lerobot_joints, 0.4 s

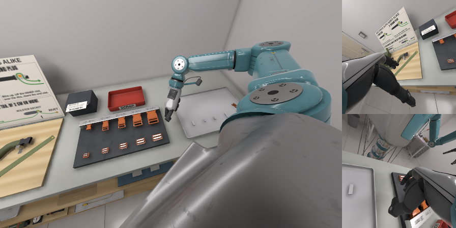R joints 59 79 -70 108 117 -70 -87, 340 -329 69, 1 0 -100, -25 97 0, 28, tips 16 17 107, 16 76 107, 6 44 74. L joints 52 36 -24 129 41 -115 44, 462 226 227, 0 0 -100, -100 0 0, 96, tips 15 12 123, 21 -106 124, 4 -106 125. Torso joints 328. Base. Head -49 52. Camera 111 -57 527, 41 -47 -78, -75 -66 0
{"right_j1.pos": 58.8, "right_j2.pos": 79.4, "right_j3.pos": -69.7, "right_j4.pos": 108.0, "right_j5.pos": 116.8, "right_j6.pos": -70.2, "right_j7.pos": -87.5, "right_grip.pos": 29, "right_thumb_x.pos": 16.3, "right_thumb_y.pos": 16.9, "right_thumb_z.pos": 106.9, "right_index_x.pos": 16.1, "right_index_y.pos": 76.3, "right_index_z.pos": 107.3, "right_middle_x.pos": 6.4, "right_middle_y.pos": 43.7, "right_middle_z.pos": 73.9, "left_j1.pos": 52.1, "left_j2.pos": 36.1, "left_j3.pos": -24.0, "left_j4.pos": 129.1, "left_j5.pos": 41.1, "left_j6.pos": -115.3, "left_j7.pos": 43.9, "left_grip.pos": 100, "left_thumb_x.pos": 15.2, "left_thumb_y.pos": 12.0, "left_thumb_z.pos": 123.1, "left_index_x.pos": 21.2, "left_index_y.pos": -105.7, "left_index_z.pos": 124.2, "left_middle_x.pos": 4.1, "left_middle_y.pos": -106.2, "left_middle_z.pos": 125.3, "t1.pos": 328.1, "forward.pos": 0.0, "left.pos": 0.0, "turn_left.pos": 0.0, "pan.pos": -48.7, "tilt.pos": 51.5}

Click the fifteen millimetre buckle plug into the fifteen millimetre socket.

{"right_j1.pos": 56.5, "right_j2.pos": 84.5, "right_j3.pos": -69.4, "right_j4.pos": 103.6, "right_j5.pos": 118.7, "right_j6.pos": -81.4, "right_j7.pos": -108.0, "right_grip.pos": 29, "right_thumb_x.pos": 16.3, "right_thumb_y.pos": 16.7, "right_thumb_z.pos": 106.8, "right_index_x.pos": 15.7, "right_index_y.pos": 76.4, "right_index_z.pos": 107.3, "right_middle_x.pos": 6.4, "right_middle_y.pos": 44.1, "right_middle_z.pos": 73.6, "left_j1.pos": 52.1, "left_j2.pos": 36.1, "left_j3.pos": -24.0, "left_j4.pos": 129.1, "left_j5.pos": 41.1, "left_j6.pos": -115.4, "left_j7.pos": 43.9, "left_grip.pos": 100, "left_thumb_x.pos": 15.2, "left_thumb_y.pos": 12.0, "left_thumb_z.pos": 123.1, "left_index_x.pos": 21.2, "left_index_y.pos": -105.7, "left_index_z.pos": 124.2, "left_middle_x.pos": 4.1, "left_middle_y.pos": -106.2, "left_middle_z.pos": 125.3, "t1.pos": 328.1, "forward.pos": 0.0, "left.pos": 0.0, "turn_left.pos": 0.0, "pan.pos": -48.7, "tilt.pos": 51.5}
